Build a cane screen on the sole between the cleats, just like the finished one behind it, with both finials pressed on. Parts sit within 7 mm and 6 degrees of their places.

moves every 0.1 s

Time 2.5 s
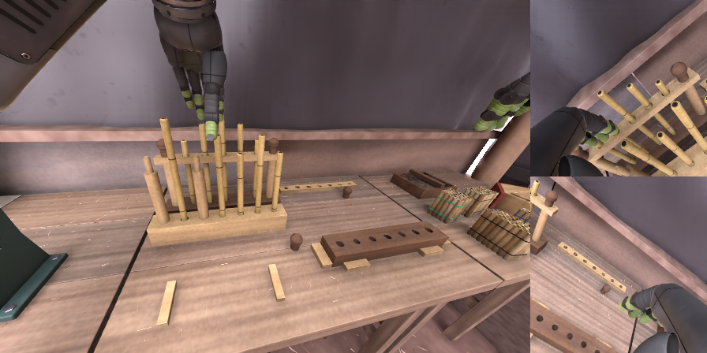C529 R588511309500600500482500598096t515488623i521606624m504606625r487607622l472604602e628526257 L484519329499600499518500402096t515512623i521394624m504394625r487393622l472396602e434521275 E489510

R499499499 L499499499
R499497498 L499497498
R499493497e500496499 L499493497e502495498
R500487496501500500500e501491498 L500487496501500500500e503491497
R500483496e501486497 L500482496e504487496
R499480496501500500500e501482497 L500480496e505484495
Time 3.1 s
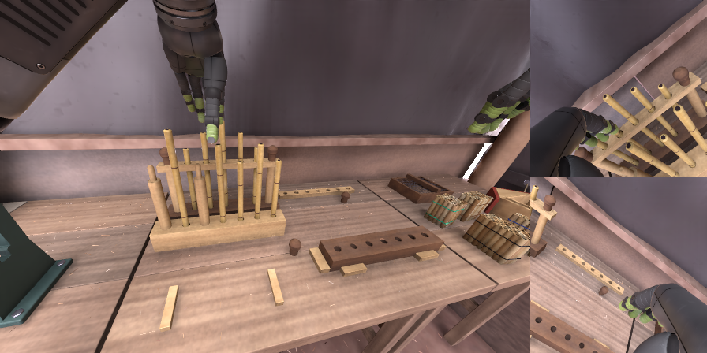C527 R587512312500600501482499598096t515488623i521606624m504606625r487607622l472604602e627528260 L483519331498600500518500402096t515512623i521394624m504394625r487393622l472396602e434522277 E489510

R499477497e500479497 L499477498e506481493
R499473498e498476498 L499473498501500500500e508477492
R499472499e496475500 L499472499e510477492
R499475499e497477500 L499475498e509479493
R499477499e499479498 L499478499e507480493
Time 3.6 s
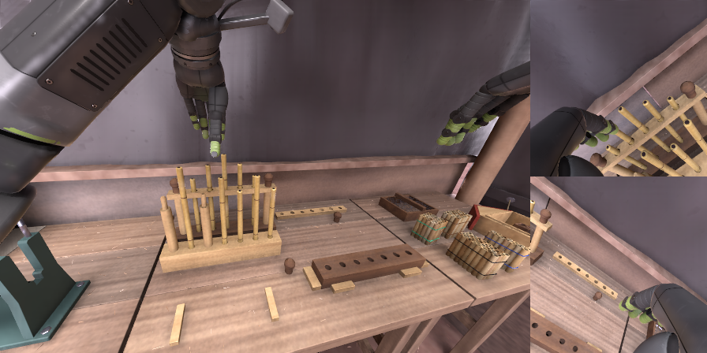C523 R585514321500600501481499598096t515488623i521606624m504606625r487607622l472604602e624530270 L481521341498600501519501402096t515512623i521394624m504394625r487393622l472396602e436526283 E489510

R499479499e501480495 L499480499e505480493
R499478498e501479495 L499479499e506479493
R499478498e500478496 L499478498e506479493
R499478499e500478496 L499477499e506478493
R499477500e500478496 L499478499e507478493
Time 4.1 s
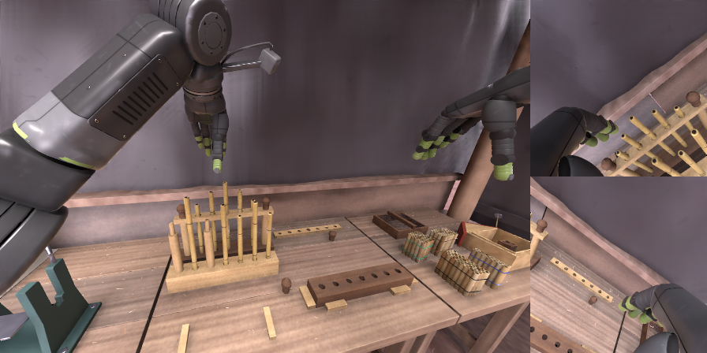C519 R583518330500600501481499598096t515488623i521606624m504606625r487607622l472604602e622532276 L479525349498600501519501402096t515512623i521394624m504394625r487393622l472396602e436528287 E489510

R499478499e500478496 L499478499e506478493
R498476499e499477497 L499477499e507477493
R499477499e500478496 L499477499e507478494
R499478499e500478496 L499478499e506479494
R499479499e500479497 L499480499500500500500e506479495
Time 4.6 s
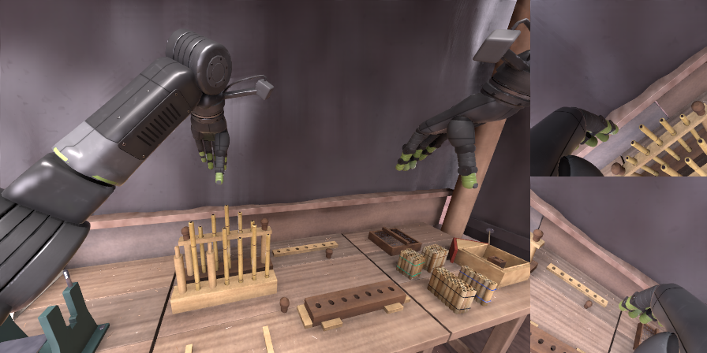C515 R581521340500600501481499598096t515488623i521606624m504606625r487607622l472604602e620536284 L477528358498600501519501402096t515512623i521394624m504394625r487393622l472396602e437532293 E489510

R499477500e499478498 L499478499e506478494
R498475500e498476498 L499476499e507476494
R498477499e499477498 L498477500e507477495
R499477499e499478498 L498477500500500500500e507478495
R499478499e500479498 L499479499e506478496
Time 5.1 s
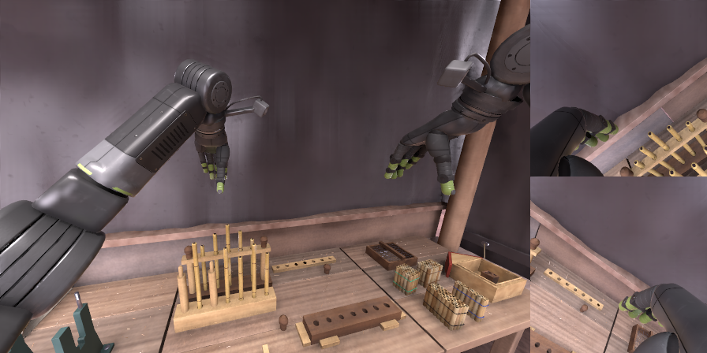C513 R580523346500600501481499598096t515488623i521606624m504606625r487607622l472604602e618537289 L476530365498600500520501402096t515512623i521394624m504394625r487393622l472396602e439533297 E489510

R499477500500500500500e499478498 L499478499e506478496
R499478499e499479499 L499478499e506479496
R499478499e499480499 L499479499e505479497
R498479499e499480499 L499480499e505480497
R498481500e500482500 L498482499500500500500e504482498
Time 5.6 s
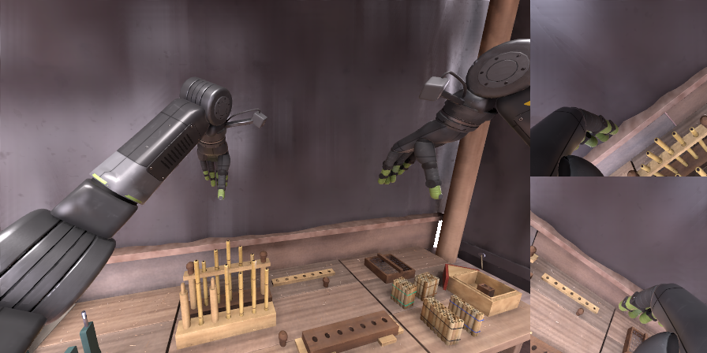C511 R579524351500600501481499598096t515488623i521606624m504606625r487607622l472604602e616538293 L475532370498600500520500402096t515512623i521394624m504394625r487393622l472396602e440535299 E489510

R499479500e499480501 L498479499e506480498
R499478499e499480501 L499478499e506479498
R499479499e499480500 L499479499e505480499
R499479498e499481501 L499480499e504481499
R499479499500500500500e499481501 L499480499e505482500
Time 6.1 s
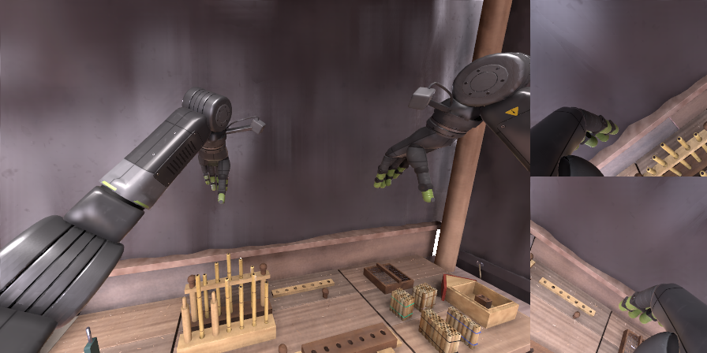C510 R578525354500600501481499598096t515488623i521606624m504606625r487607622l472604602e615539296 L474533373498600500520500402096t515512623i521394624m504394625r487393622l472396602e441536301 E489510

R498481499e500483502 L499482499e504484501
R499485499e502485501 L499486499e502487502
R499489498e501491501 L498490499e502491502
Re500496502 L498494498e502496502
Le504500502
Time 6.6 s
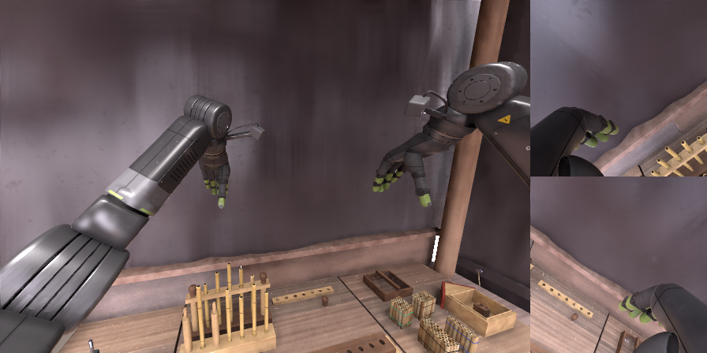C510 R578527355500600501481500598096t515488623i521606624m504606625r487607622l472604602e615541297 L474535374498600500520500402096t515512623i521394624m504394625r487393622l472396602e442539303 E489510

hold
R499498498 L499499498499500500500
L499498498
hold
E501503
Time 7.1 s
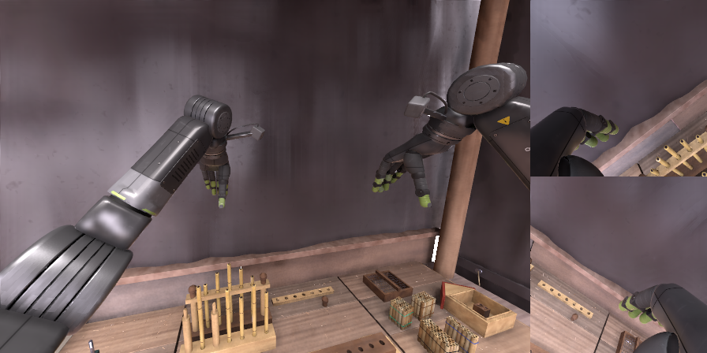C510 R578527355500600501481499598096t515488623i521606624m504606625r487607622l472604602e615542298 L474535374498600499520499402096t515512623i521394624m504394625r487393622l472396602e443539303 E489510

E510521
E526551
E543586
E556613
E561623
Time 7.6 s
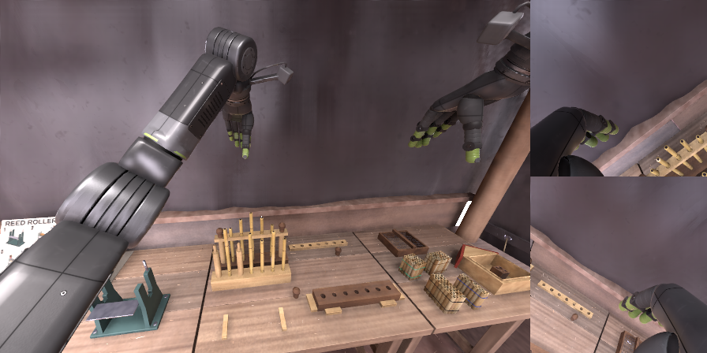C526 R595522343500600501495500600096t515488623i521606624m504606625r487607622l472604602e623537281 L494530376498600499505499400096t515512623i521394624m504394625r487393622l472396602e453534310 E497526

E557615
E545589
E527554
hold
hold
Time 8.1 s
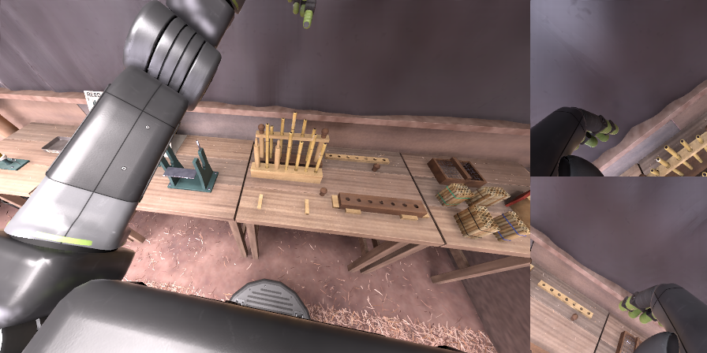C551 R617515323500600500517499599096t515488623i521606624m504606625r487607622l472604602e631529256 L526523377498600500483499401096t515512623i521394624m504394625r487393622l472396602e472527322 E510551

hold
hold
hold
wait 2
B501496500
B503489499
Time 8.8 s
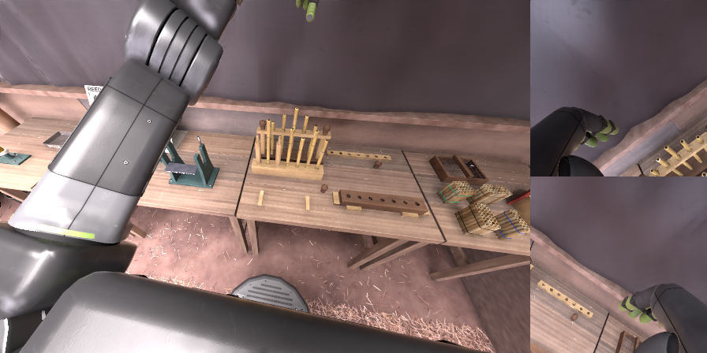C552 R617514322501600500517499598096t515488623i521606624m504606625r487607622l472604602e631529255 L527522377498600500483499401096t515512623i521394624m504394625r487393622l472396602e472526322 E510552

B505482498
B506476497
B507469497
B509463496
B510458496
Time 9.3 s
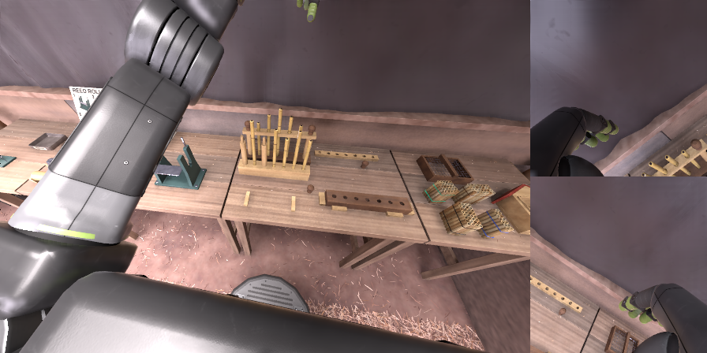C552 R618515323500600500517500598096t515488623i521606624m504606625r487607622l472604602e629529256 L527522377498600500483499401096t515512623i521394624m504394625r487393622l472396602e471526322 E510552

B511454495
R498498499 B512449495
B513446494
B514444494
B515442494
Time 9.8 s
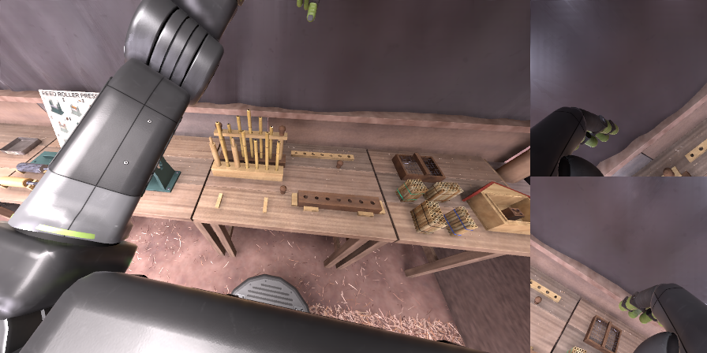C552 R618515323500600500517499598096t515488623i521606624m504606625r487607622l472604602e631529255 L527522377498600500483499401096t515512623i521394624m504394625r487393622l472396602e473526322 E510552

B515440494
B514439494
B514441494
B514442494
B514443494
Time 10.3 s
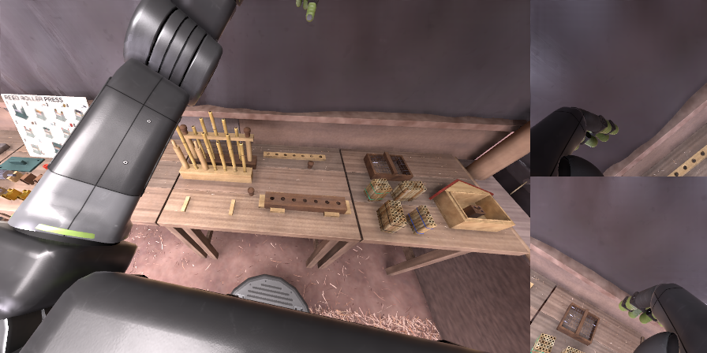C552 R617515322500600501517499598096t515488623i521606624m504606625r487607622l472604602e630529256 L526522377498600500483499401096t515512623i521394624m504394625r487393622l472396602e471526322 E510552

B513446494
B512451495
B511455495
B510460496
B509465496
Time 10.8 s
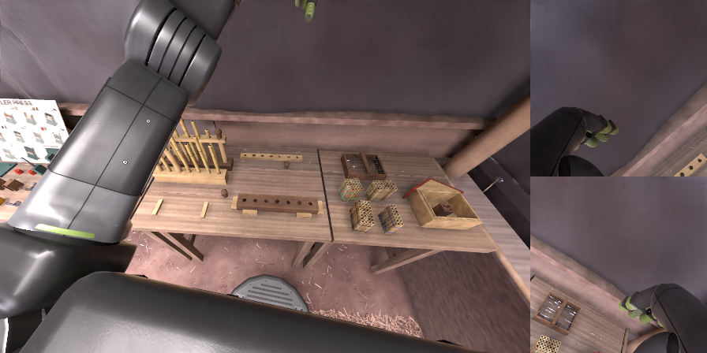C552 R617515322500600500517500598096t515488623i521606624m504606625r487607622l472604602e628529256 L526522377498600500483499401096t515512623i521394624m504394625r487393622l472396602e469527322 E510552

B507471497
B506477498
B504483499
B502490499
hold
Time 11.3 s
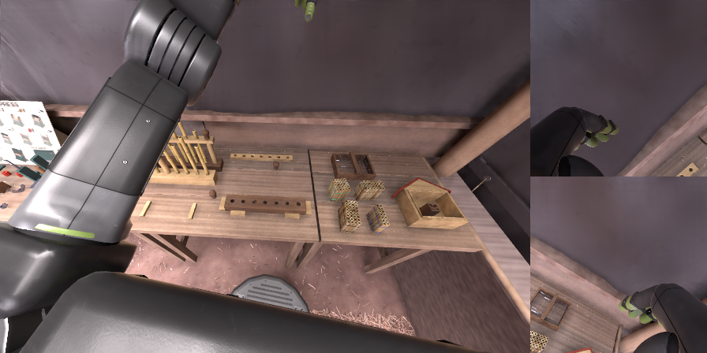C552 R617515322500600500517500598096t515488623i521606624m504606625r487607622l472604602e629529256 L526522377498600500483499401096t515512623i521394624m504394625r487393622l472396602e470527322 E510552

hold
hold
hold
hold
hold
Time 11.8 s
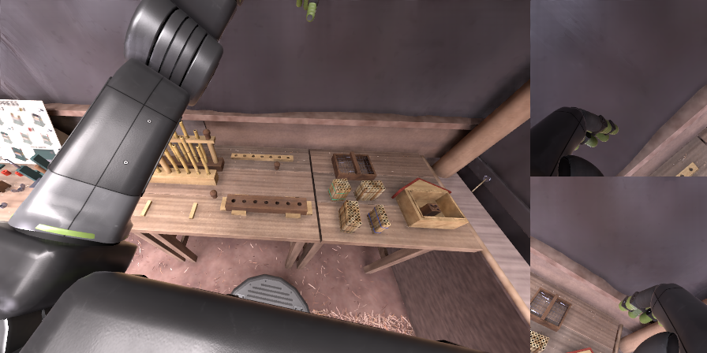C552 R618515322500600500517500598096t515488623i521606624m504606625r487607622l472604602e631529255 L527522377498600500483499401096t515512623i521394624m504394625r487393622l472396602e472526322 E510552

hold
hold
hold
hold
hold
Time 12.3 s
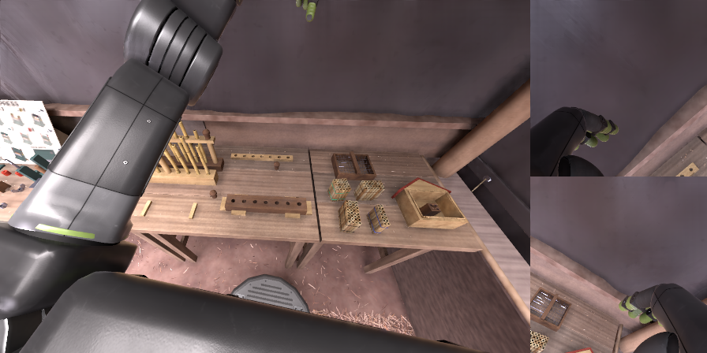C552 R617515322500600500517499598096t515488623i521606624m504606625r487607622l472604602e631529256 L526522377498600500483499401096t515512623i521394624m504394625r487393622l472396602e472526322 E510552

hold
L497499500
L491499504501501500500
L483500509502502500500
L476501514502503501500e482501506
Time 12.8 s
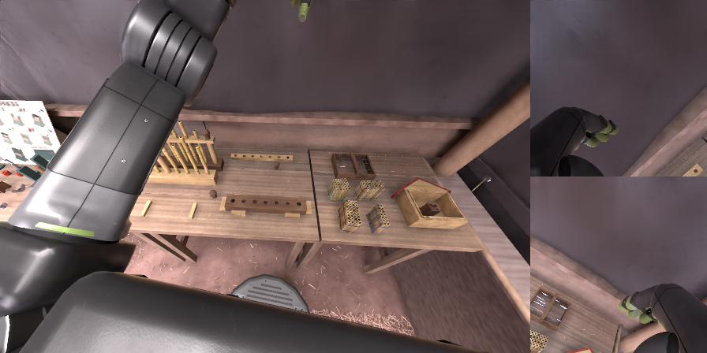C552 R617515323500600500517499598096t515488623i521606624m504606625r487607622l472604602e630529256 L523523380498600501481501402096t515512623i521394624m504394625r487393622l472396602e469527323 E510552

L470501518502504501500e475500506
L463503522503504502500e470501507
L457506524504505502500e465505508
L450509525504506503500e458506507
L445512525503506503500e455507505
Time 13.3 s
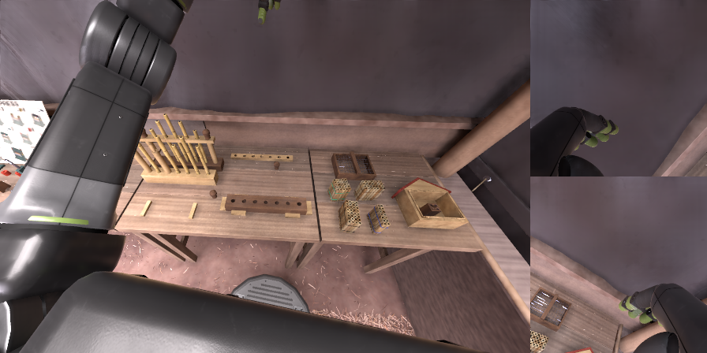C552 R617515322500600500517500598096t515488623i521606624m504606625r487607622l472604602e631529255 L503526392494600507472505404096t515512623i521394624m504394625r487393622l472396602e453529327 E510552

L439516524503506504500e451509503
L434521522502507504500e447511500
L430525520502507504500e443512495
L427529516501507504500e443513491
L425534511500507504500e442515486
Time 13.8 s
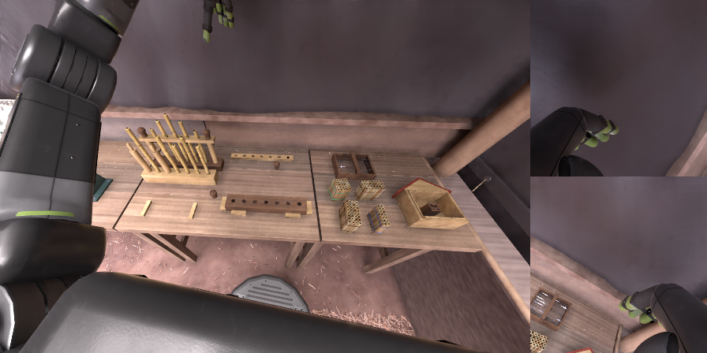C552 R618514322500600500517500598096t515488623i521606624m504606625r487607622l472604602e631529255 L469539403487599511461505408096t515512623i521394624m504394625r487393622l472396602e426534325 E510552

L425537505499507503500e443516482
L425541499499506503500e444516478
L427544494498506502500e446516472
L428546488498505501500e448516468
L433545483497505500500e454515466
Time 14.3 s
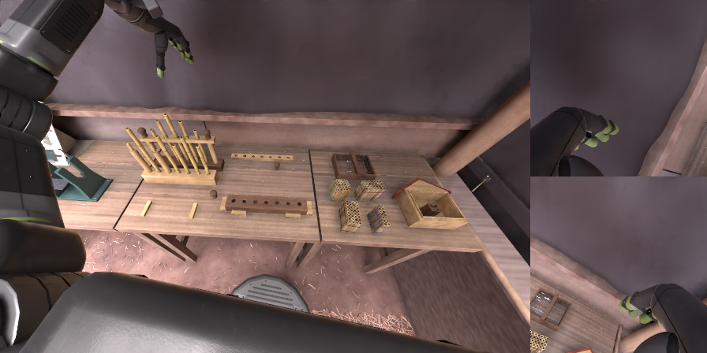C552 R618515322500600500517499598096t515488623i521606624m504606625r487607622l472604602e632529255 L433561401484598510451501413096t515512623i521394624m504394625r487393622l472396602e398542313 E510552

L438545479497504499500e459515465
L444542477497503498500e464513463
L449541474497502497500e468512463
L456536473498501497500e473511466
L462532474498500497500e478510468
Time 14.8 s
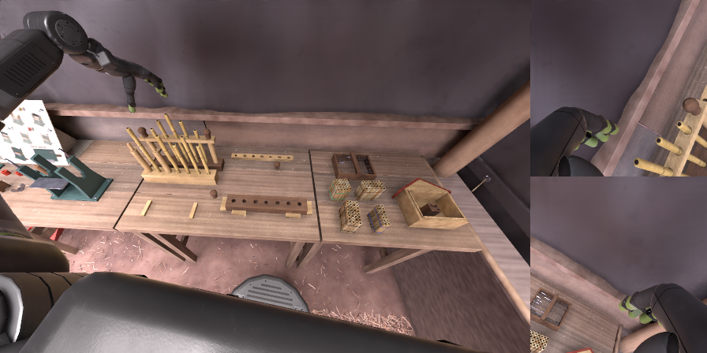C552 R618515323501600500517499598096t515488623i521606624m504606625r487607622l472604602e632529256 L407582389488599506448499415096t515512623i521394624m504394625r487393622l472396602e381549295 E510552

L468528475498500497500e482508471
L475522478498500497500e487506477
L480517482499500498500e489506480
L487511487500500498500e494502486
L492507492e495502491
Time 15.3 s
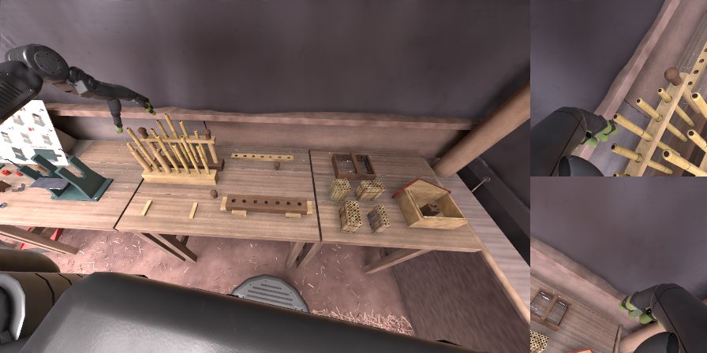C552 R618514323501600501517499598096t515488623i521606624m504606625r487607622l472604602e632529256 L396592380493600505448500415096t515512623i521394624m504394625r487393622l472396602e374552284 E510552

Le498502496
hold
hold
hold
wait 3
L501497498
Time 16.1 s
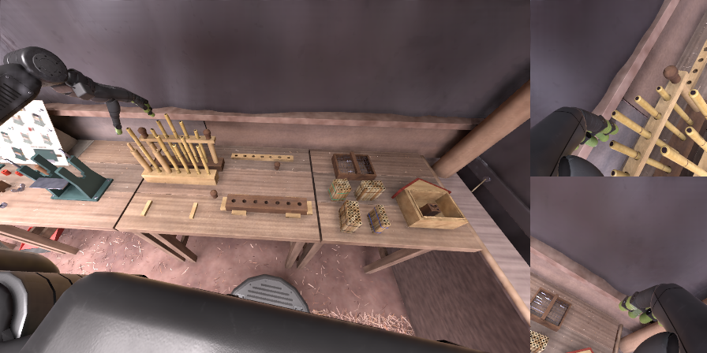C552 R618515323501600500517499598096t515488623i521606624m504606625r487607622l472604602e632529256 L396592380493600504448500415096t515512623i521394624m504394625r487393622l472396602e374553283 E510552

hold
hold
hold
L501506499t500498501i500502501m500502500r500502500l500501501
L501515499t500493501i500507501m500508500r500508500l500505503
L501527498t500489501i500511501m500512500r500512500l500508504
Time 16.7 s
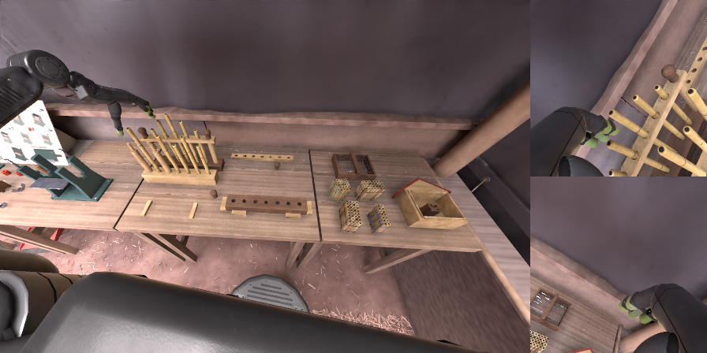C552 R618515323500600500517499598096t515488623i521606624m504606625r487607622l472604602e632529256 L396594380493600505448500415096t515510624i521397625m504396625r488396622l472397603e373553282 E510552

L501535498t500488500i500513500m500512500r500512500l500508504
L501540498499499500500t500488500i500511500m500512500r500512500l501508504
L500540498t500488500i500512500m500512500r500512500l501507503
L500533498t500486500i500512500m500512500r500512500l501509502
L500526498t500487500i500512500m500512500r500512500l500512501
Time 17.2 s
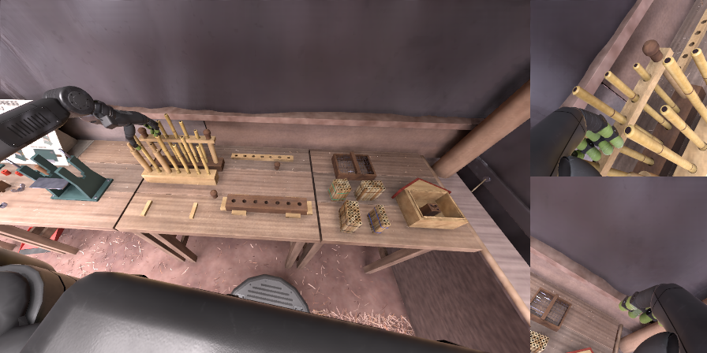C552 R618515323501600500517499598096t515488623i521606624m504606625r487607622l472604602e632529256 L396613379493600503448499414059t515491624i521417625m504416625r488416622l473411609e373556282 E510552

L500519498t500489500i500512500m500512500r500512500l500512500
L500515498t500491500i500505500m500511500r500510500l499511500
L500508499t500498500i500505500m500505500r500505500l500504500
Lt500498500i500503500m500503500r500503500l500505500
Lt500497500
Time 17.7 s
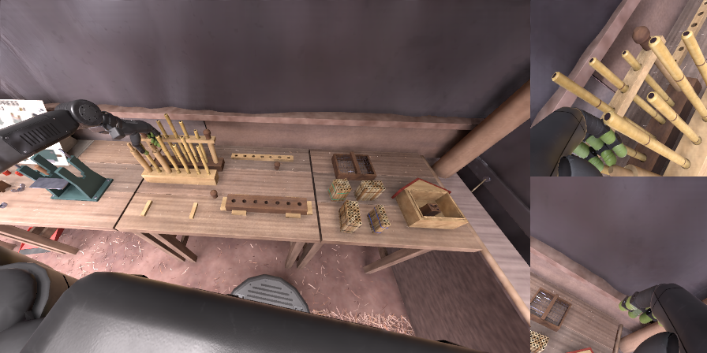C552 R618515323501600500517499598096t515488623i521606624m504606625r487607622l472604602e632529256 L396620378493600503448499414036t515480624i521428625m504429625r488428622l473424609e373558282 E510552

Lm500502499
Lt500499500i500501500m500501500
Lt500492501i501504501m499504501
Lt500490500i501508498m500508497
Lt500490499i501508498m500508497
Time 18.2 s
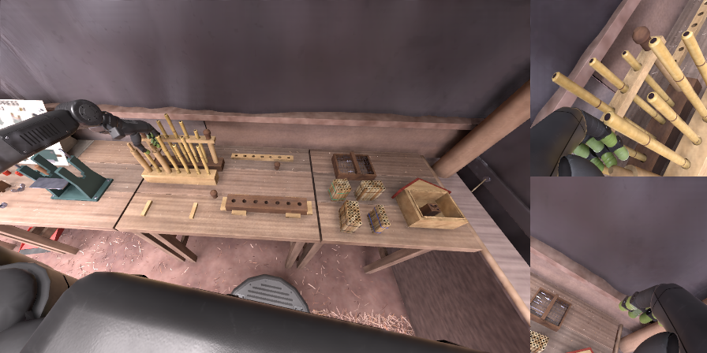C552 R618515323501600500517499598096t515488623i521606624m504606625r487607622l472604602e632529256 L396620379493600503448499414023t515472625i522433626m504434625r488429622l473427609e373558282 E510552

Lt502488498i500508498m500508497
Lt502488498i500507498m500506498
Li499507498m500506498
Lt501490498i499507498m501507497
Lt501488497i499506498
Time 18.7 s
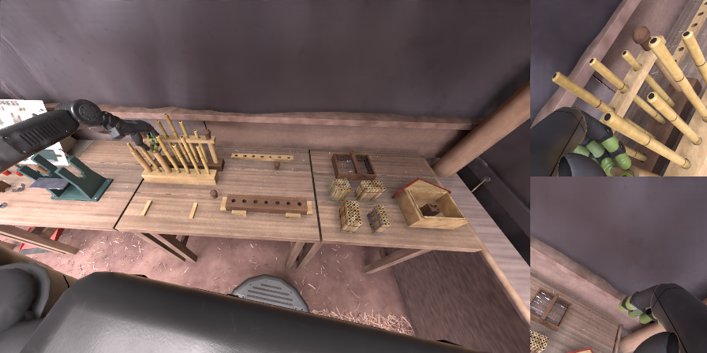C552 R618515323501600500517499598096t515488623i521606624m504606625r487607622l472604602e632529256 L396620379493600503448499414002t517460624i521444623m504442622r488429622l473427609e373558282 E510552

Lt500486495i499507497
Lt499485495m500506497
Lt498485494
Lt497485494
Lt498484494
